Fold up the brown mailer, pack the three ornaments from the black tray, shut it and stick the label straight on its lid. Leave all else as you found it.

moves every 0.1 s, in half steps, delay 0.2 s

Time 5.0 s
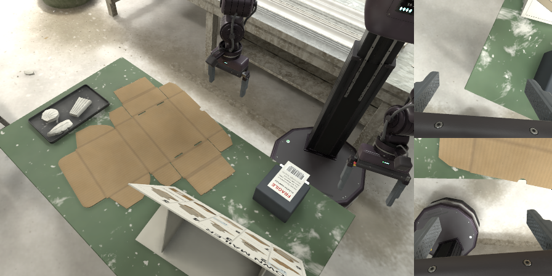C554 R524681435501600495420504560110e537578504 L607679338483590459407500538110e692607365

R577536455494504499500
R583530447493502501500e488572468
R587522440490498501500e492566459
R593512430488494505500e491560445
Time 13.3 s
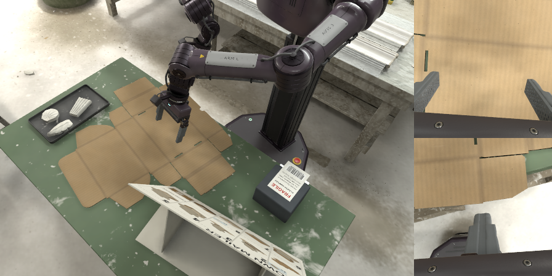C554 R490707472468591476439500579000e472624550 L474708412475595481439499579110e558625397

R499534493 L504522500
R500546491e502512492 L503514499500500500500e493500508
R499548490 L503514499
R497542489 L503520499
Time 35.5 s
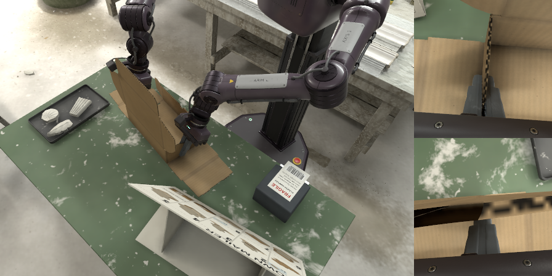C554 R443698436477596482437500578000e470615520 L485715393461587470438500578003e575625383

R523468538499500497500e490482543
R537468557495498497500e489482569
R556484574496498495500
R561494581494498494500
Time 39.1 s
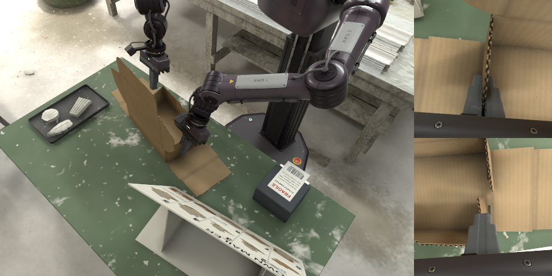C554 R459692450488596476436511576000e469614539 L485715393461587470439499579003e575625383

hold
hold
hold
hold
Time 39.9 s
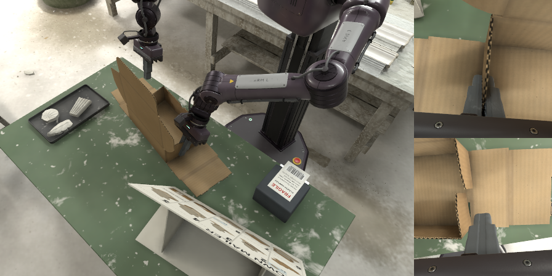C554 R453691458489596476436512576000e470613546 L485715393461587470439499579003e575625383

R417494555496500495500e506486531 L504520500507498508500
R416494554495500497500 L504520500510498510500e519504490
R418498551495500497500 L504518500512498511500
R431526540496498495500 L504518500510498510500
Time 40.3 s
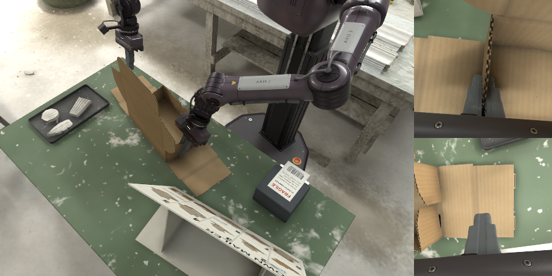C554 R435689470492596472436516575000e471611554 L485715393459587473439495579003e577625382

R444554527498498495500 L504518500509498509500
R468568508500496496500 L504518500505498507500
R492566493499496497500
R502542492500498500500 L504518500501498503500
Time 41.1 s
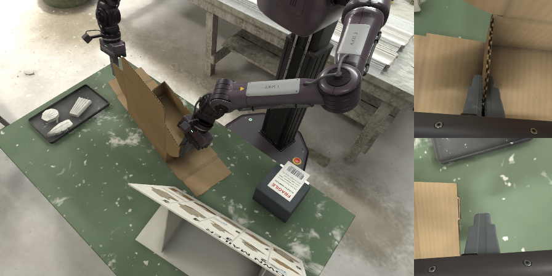C554 R420705477497595470435521573000e471616550 L485715393453586480439485578003e582625380

R501498498
hold
R502498496
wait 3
R501514494496498498500
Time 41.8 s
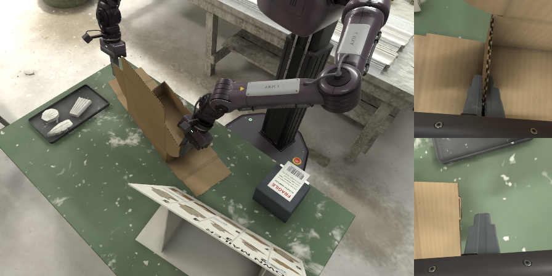C554 R420705476497595470435521573000e471616550 L485715393453586480439485578003e582625380

R503526486496498495500
R513522475497498496500
R524500465
R523458471499500502500 L504518502499498502500
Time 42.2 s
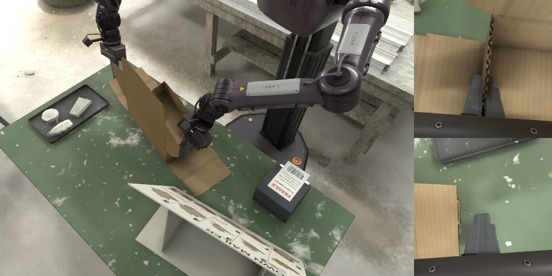C554 R421708475500595468435524572000e471618548 L485715393453586480439485578003e582625380

R515424481497500501528e500472513 L504518502496498498500
R514430483493498501500e499472515 L504518502493500496500
R508450486490500501540 L504518502493500496500
R510462482490500501540 L504520502491498495500
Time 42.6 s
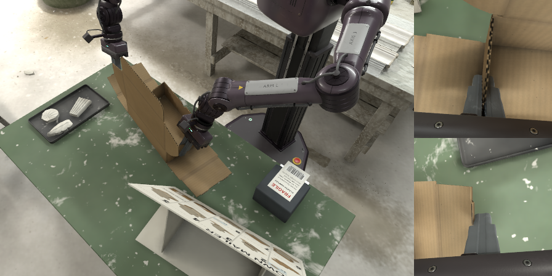C554 R424698469499594466434525571000e470615549 L485715393454586478439487578003e581625380

R516466475489500503540 L504520502489498494500
R526476464494502503540 L504522500489498494500
R537486454496502503540 L504522500490498492500
R544492444496500503500 L506522501492498493500
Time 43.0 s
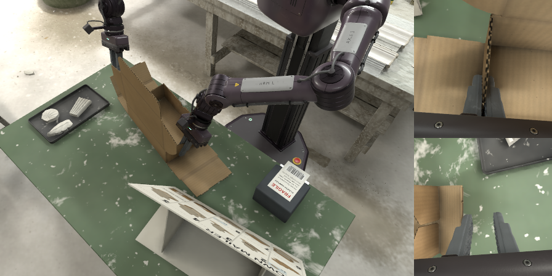C554 R427690465497591459434529569033e471613553 L485715393457586474439493579003e579625381

R548496442499500502500 L506522501496498495500
R548500442
R547504443
R550508459498498495500e497506476
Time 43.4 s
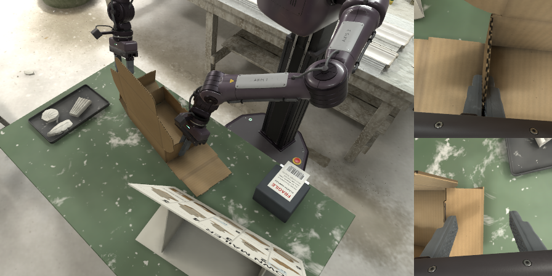C554 R436688453495590458434529570066e470614550 L484715393460586469438499579003e576625383

R553508474498498492500e500506488
R545516479498498495500e499508486
R534528475500498496500
R524532477
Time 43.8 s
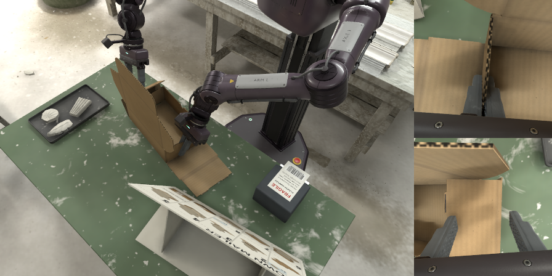C554 R447690445498590456435532569066e470615545 L484715393460586469438499579003e575625383

R519532478503500499500
R519534478504500497500
R521542475504500497503
R515554481508502502500
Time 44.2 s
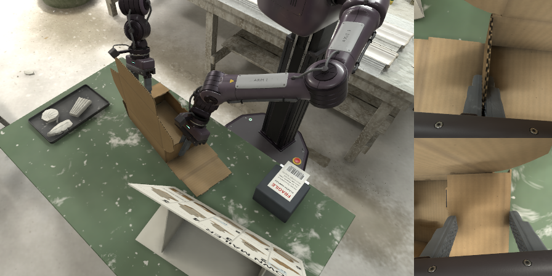C554 R451695440499590457435532569066e470618541 L484715393460586469438499579003e575625383

R508564490512504507497
R503572499513504509500
R499580502513504509488
R493550496511508517500 L506522501498500499500
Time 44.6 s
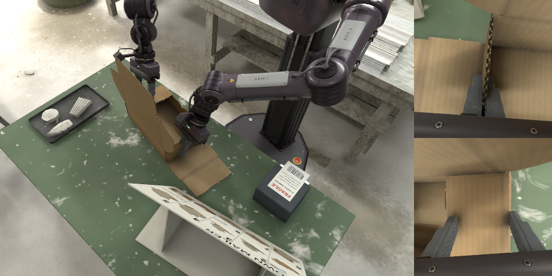C554 R454698437493593464435523573066e469618534 L484715393460586469438499579003e574625384

R493532501512510527478
R493526508510508528500
R493522505503506524478
R495520504496504520500e501504503
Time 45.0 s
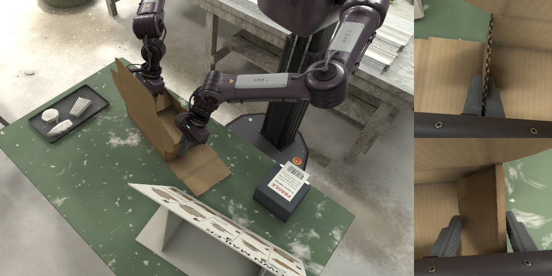C554 R452709437477594474437506578048e471622527 L484715393460587469438499579003e575625383

R500512504492500514490
R496508507494500506490
R500504504497500501490
R496500507500500500490
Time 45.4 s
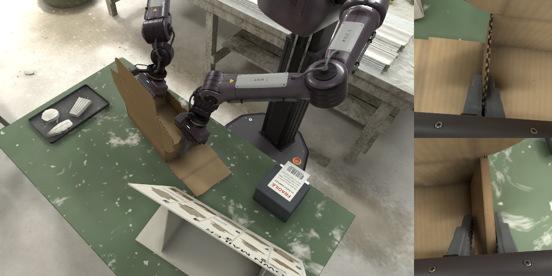C554 R450711440463589472439499579024e471623529 L484715393460587469439500579003e575625383

R501498503500498500492
R501498503
R503500499
R503506499
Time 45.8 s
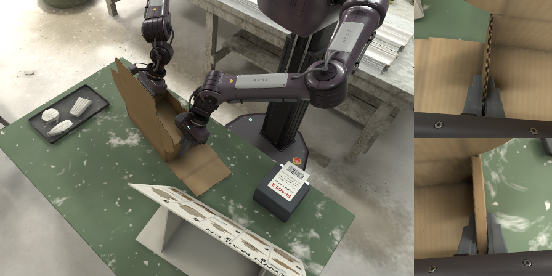C554 R449711441463589472439500579009e470623532 L484715393460587470439500579003e575625383

R503514499
R503522499
R503528499
R503534499
R503538499
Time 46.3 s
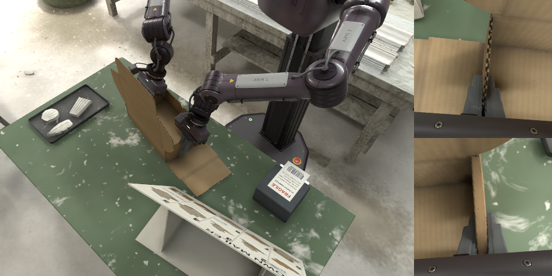C554 R449712441462588472439500580009e471623532 L484715393460587469439500579003e575625383

R503538499
R504538502
R502540501
R502542501501500498509
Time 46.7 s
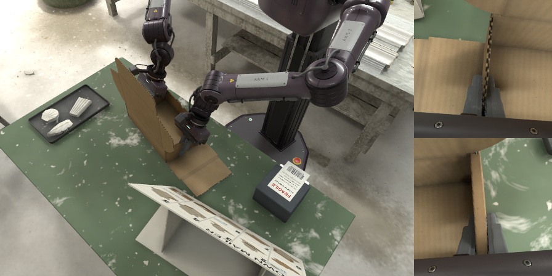C554 R449713441462588471439500580009e471624531 L484715393460587469438499579003e575625384

R502542501503500499500 L504522500
R502542501504498500500
R501542503505500503500
R501540503505500503500
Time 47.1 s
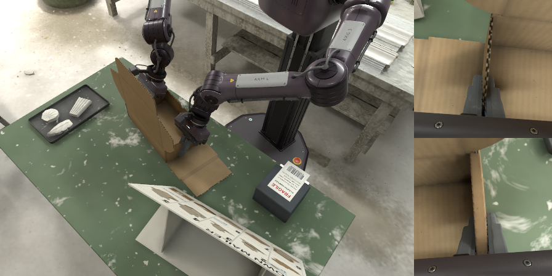C554 R449713441462588472439500580009e471624531 L485715393460587469438499579003e575625384

R499536502502500505500
hold
hold
R499524497497500505500
R499510497494500503500
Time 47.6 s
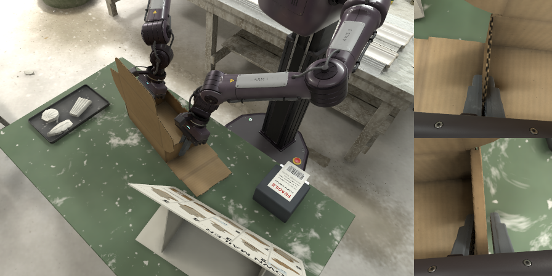C554 R449714442464590474439498579018e471624530 L485715393460587470438499579003e575625384

R499496497
R497486501495502504488
R497486501497502505500e497488505
hold
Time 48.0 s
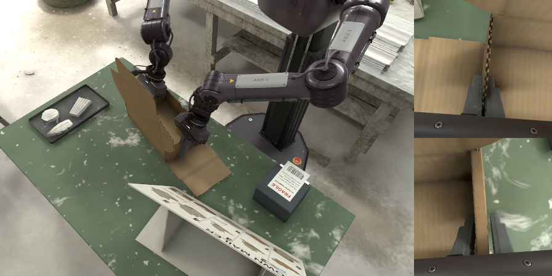C554 R449713441465590473439500579018e471624531 L485715393460587470438499579003e575625383

hold
R500498500
hold
hold
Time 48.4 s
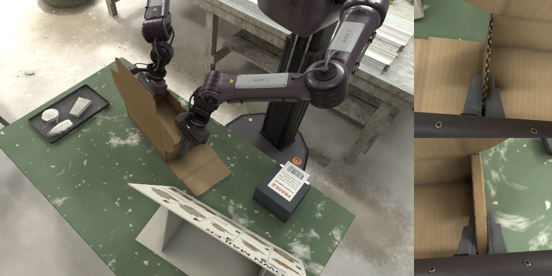C554 R449712441463589472439500579009e470623532 L485715393460587470438499579003e575625383

R500506500
R500512500
R500518500
R500524500
R499532502
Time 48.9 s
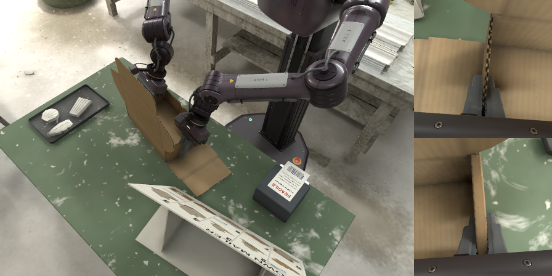C554 R449712441463589472439500580009e471623532 L485715393460587470438500579003e575625383

R499538502 L504522500
R499542502
R499544502
R499544502
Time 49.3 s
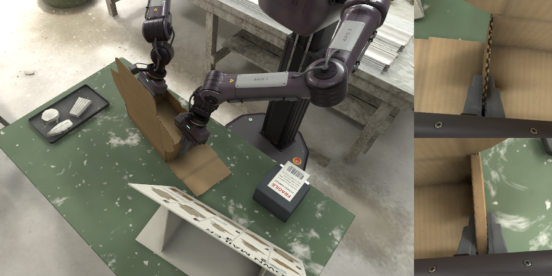C554 R449712441462588471440500580009e471623532 L485715393460587470438500579003e575625384

R501546503
hold
R500546504504500500509
R500546504506498501500
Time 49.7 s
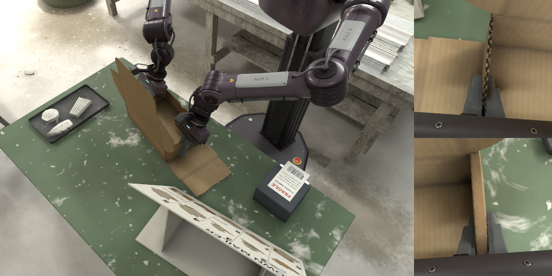C554 R449713441462588471440500580009e471624531 L485715393460587470438500579003e574625384

R500546504
R499546506506500501500
hold
R498540504505500503500
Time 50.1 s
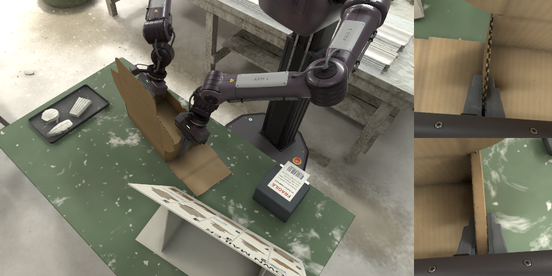C554 R449713441462588471439499579009e471624531 L485715393460587470438499579003e574625384

hold
hold
hold
hold
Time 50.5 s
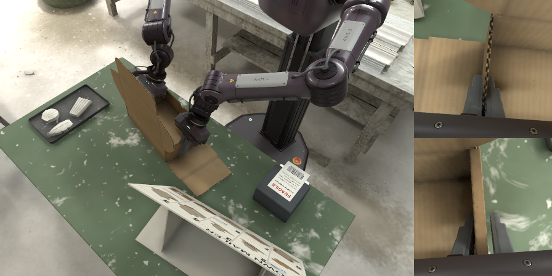C554 R449714442463589475439498579018e471624530 L485715393460587470438499579003e575625384

R496536500499500506489
hold
hold
hold
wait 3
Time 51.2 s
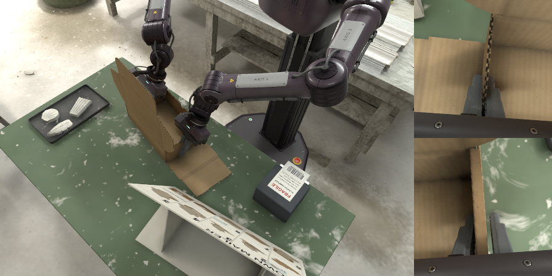C554 R449714442464590474438498579012e471624530 L485715393460587470438499579003e575625384

hold
hold
hold
R495538502
